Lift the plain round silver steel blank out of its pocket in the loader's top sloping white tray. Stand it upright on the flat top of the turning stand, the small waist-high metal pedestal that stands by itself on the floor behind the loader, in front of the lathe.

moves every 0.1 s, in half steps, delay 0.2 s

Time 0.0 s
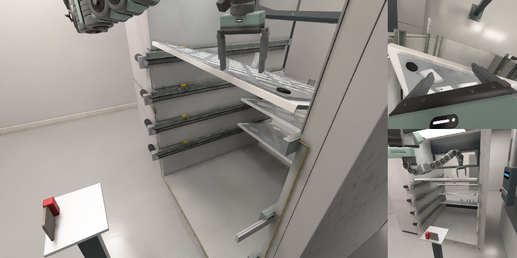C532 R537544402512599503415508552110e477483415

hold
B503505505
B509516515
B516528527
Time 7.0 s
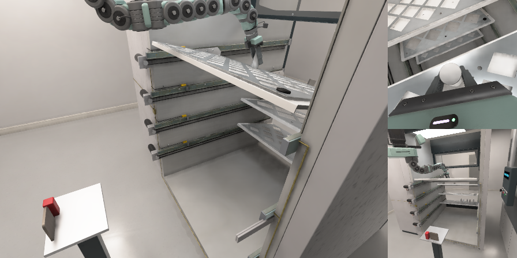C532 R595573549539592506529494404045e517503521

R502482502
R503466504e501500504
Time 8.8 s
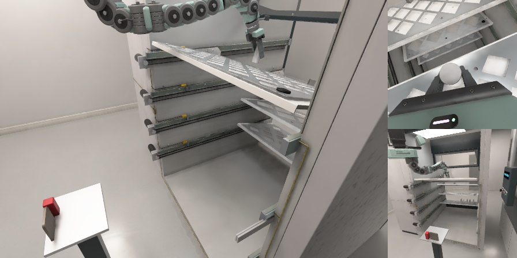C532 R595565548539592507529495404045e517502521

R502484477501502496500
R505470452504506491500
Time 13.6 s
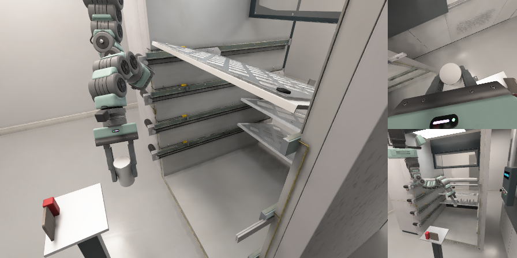C532 R448610351515587454405500470045e448560436

R393572527492524500500
R395576535494526499500
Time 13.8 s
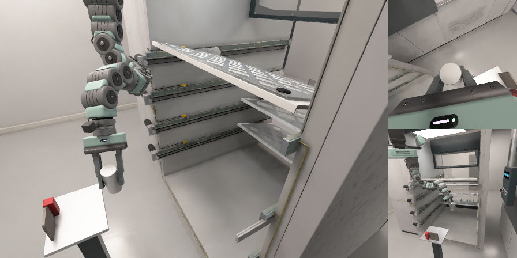C532 R436619352511587451402500478045e443567440

R397574536492526502500
R400580544492526502500e473550548
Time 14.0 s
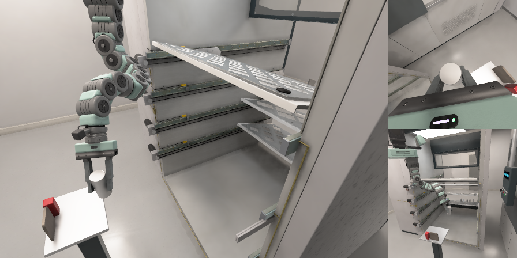C532 R424628355507585448401500487045e438574444

R403582547492526500500e475548550
R410584550492524500500e475548548
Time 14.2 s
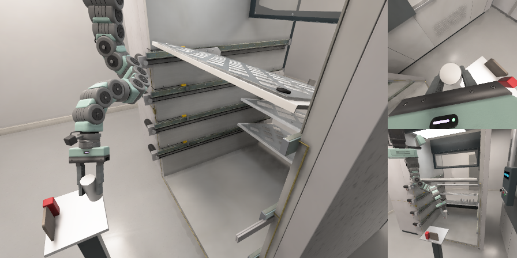C532 R413636359502584446400500497045e434580449

R421584546492522502500
R436578539494520501500
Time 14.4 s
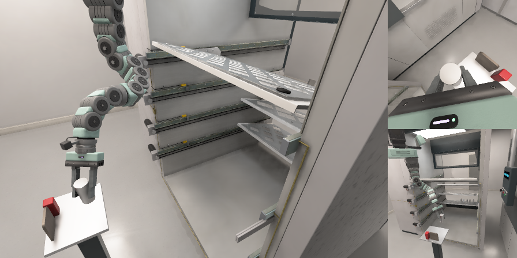C532 R402645364496582443400500506045e431585454

R457570529496514501500
R473558517496508501500
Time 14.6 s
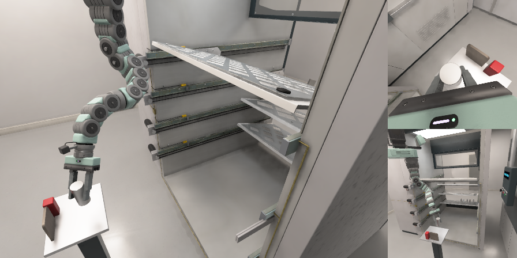C532 R393655369491581441401500514045e428591459

R487542507
R496530503498502498500
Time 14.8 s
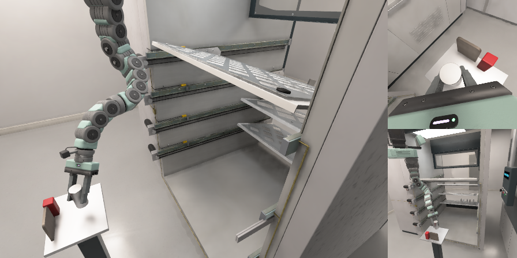C532 R388663372487580441402499520045e426595462

hold
R500500498
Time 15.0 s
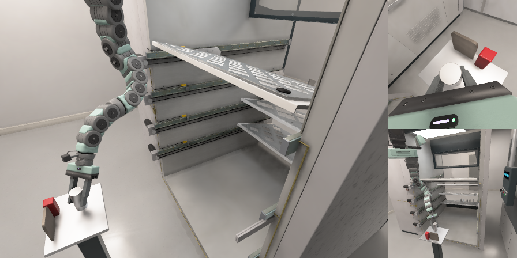C532 R386668373486579441402499522045e424598463

hold
hold
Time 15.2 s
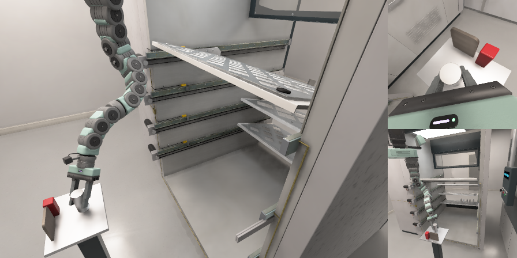C532 R386670374487579440402500522045e424599464

hold
hold
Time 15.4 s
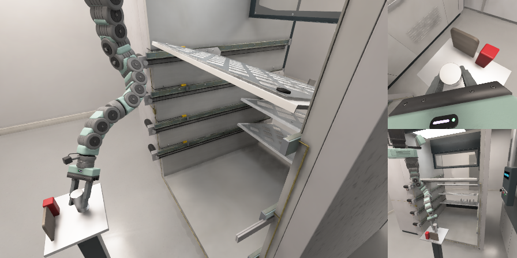C532 R386670373487579440402500522045e424599464

R500500498
R498500498
hold
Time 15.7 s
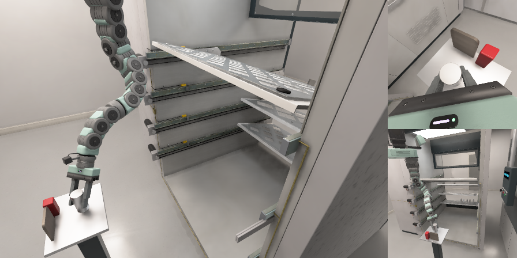C532 R386670373487579440402500522045e424599464

hold
hold
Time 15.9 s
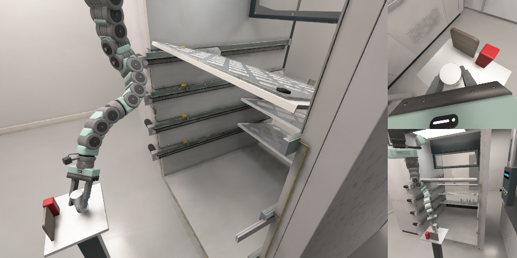C532 R386671373487579440402500522045e423600464

R500500498
R502504498
R502508498
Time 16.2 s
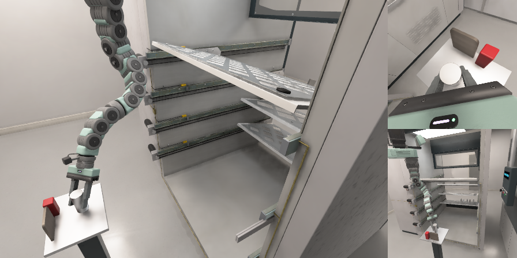C532 R386671373487579440402500522045e423600464

R502508500
R502508500
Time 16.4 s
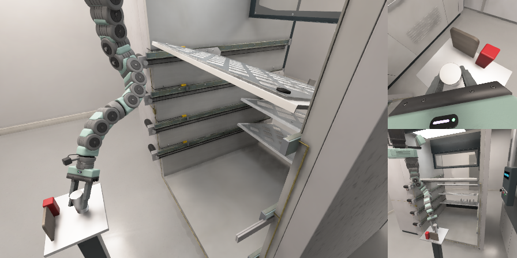C532 R386671373486579440402500522045e423600463

R502510500
R502510500
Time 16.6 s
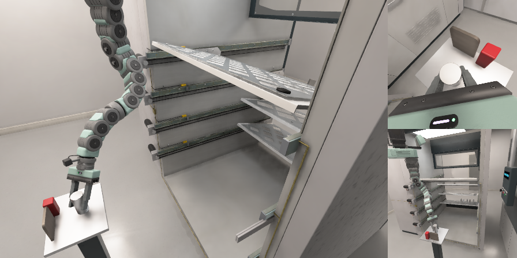C532 R386672373486579440402500522045e423600463

R500498500500500500500
hold
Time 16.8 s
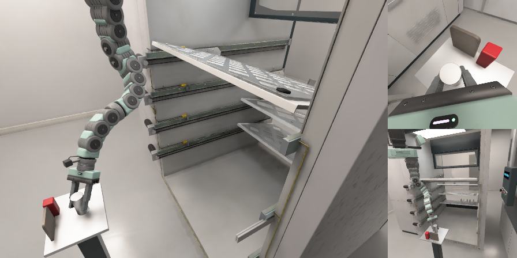C532 R386673372486579440402500522045e422601463

hold
R502498500
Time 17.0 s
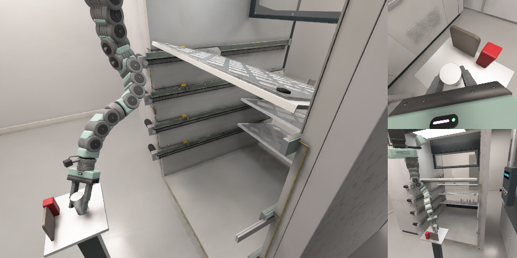C532 R385673373486579440402500522045e422601463

hold
hold
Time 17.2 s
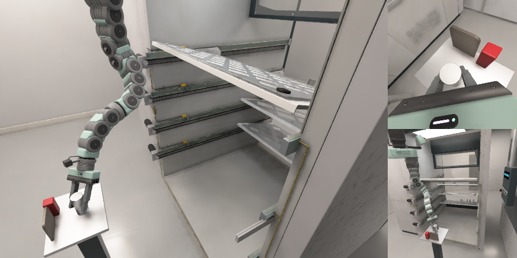C532 R385673372486579440402500522045e422601463

R500500500502500500524
hold
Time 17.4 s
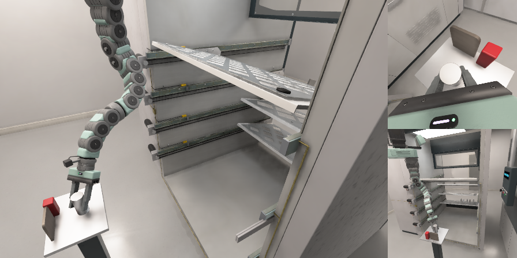C532 R386673372486579440402500522045e423601463

hold
hold
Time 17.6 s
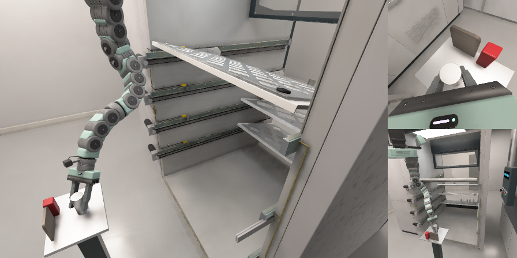C532 R386673372486579440402500522045e422601463

hold
hold
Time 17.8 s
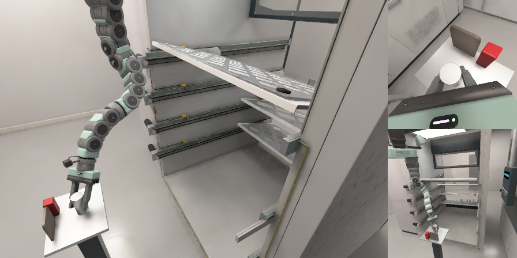C532 R386673372486579440402500522045e422601463

hold
hold
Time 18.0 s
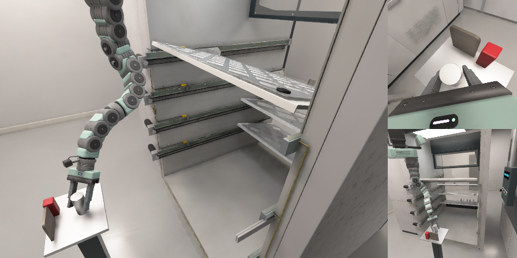C532 R386673372486579440402500522063e422601463

R500498502500500500540
R503490507500500500540
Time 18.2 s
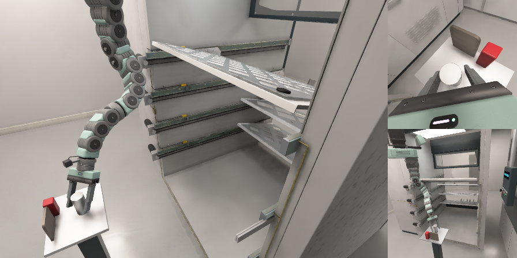C532 R386673372486579440402500522069e422601463

R507478517500500500533
R508456529
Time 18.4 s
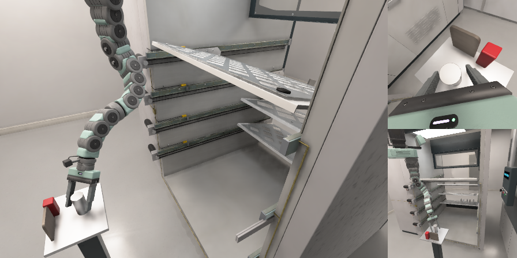C532 R386673373486579441402500522082e423601463

R508434541
R511426549
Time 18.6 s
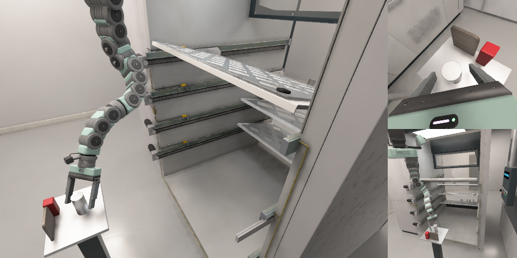C532 R387670375487579440402500522100e424600465

R509424545e535460532
R505434536e527464523
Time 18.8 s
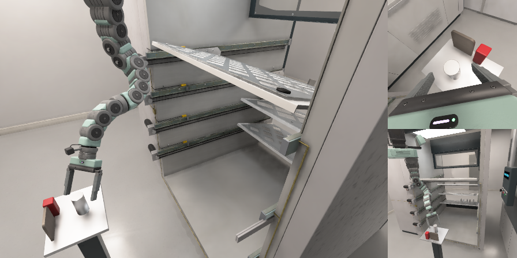C532 R388662380487579440402500522110e427597469

R503452528e518472519
R501474516e508486511
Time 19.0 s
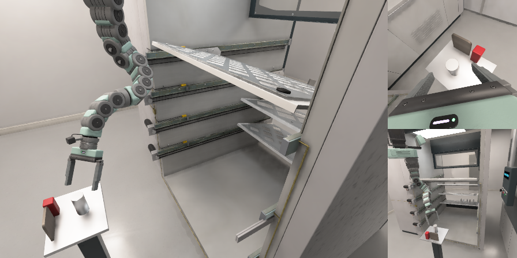C532 R388653385487579440402500522110e431593473

Re505494503
hold
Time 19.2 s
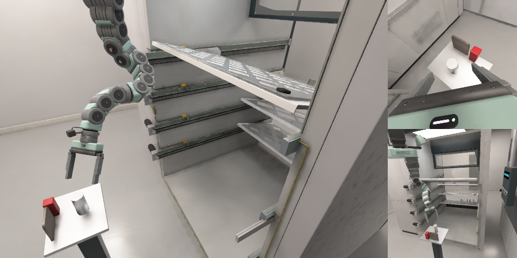C532 R389649387487579440402500522110e433590475

hold
hold
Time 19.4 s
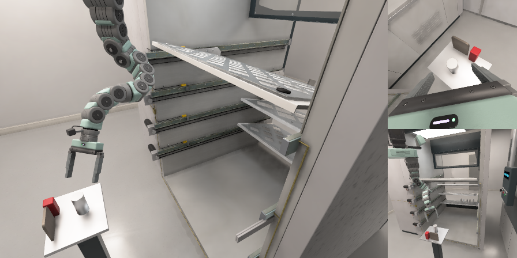C532 R389648387486579440402500522110e433589475

hold
R500500502
hold
R500502502
hold
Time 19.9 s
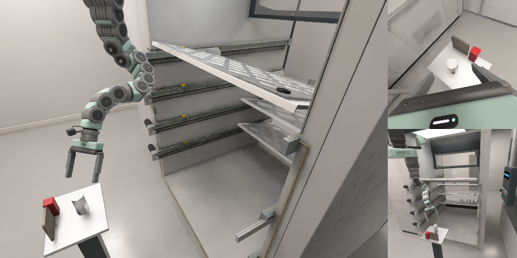C532 R389649388486579440402500522110e433589475

hold
hold
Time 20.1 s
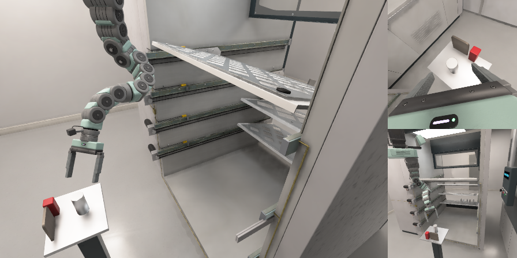C532 R389649388486579440402500522110e433589475

hold
hold
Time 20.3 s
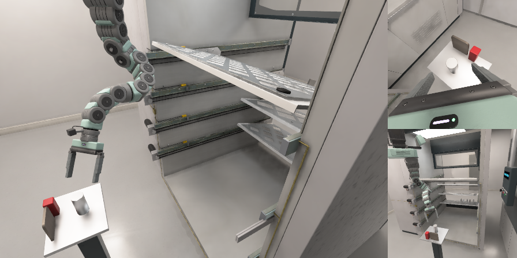C532 R389649388486579440402500522110e433589475

hold
hold
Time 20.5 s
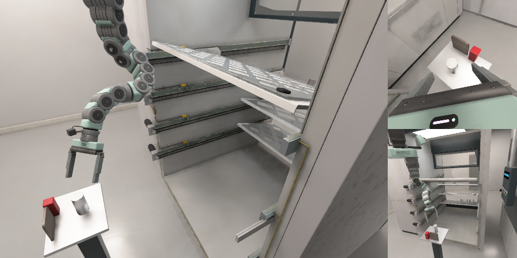C532 R389649388486579440402500522110e433589475

hold
hold
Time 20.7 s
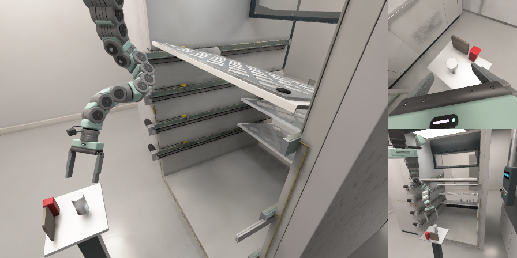C532 R389649388486579440402500522110e433589475

hold
hold
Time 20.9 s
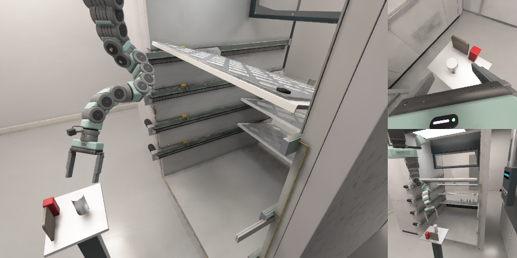C532 R389649388486579440402500522110e433589475

done
